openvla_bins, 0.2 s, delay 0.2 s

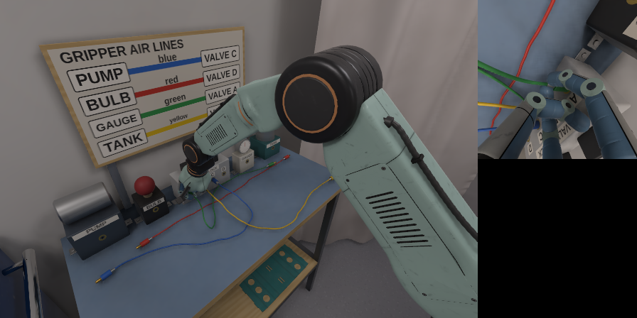R -157 115 759, -26 58 77, -60 -72 34, 22, tips 0 28 101, 9 -11 142, -9 -11 142. Base. Camera 564, -3 -83 -55

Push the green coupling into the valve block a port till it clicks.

127 129 129 128 128 128 17 128 128 128 128 128 128 128 128 128 128 128 128
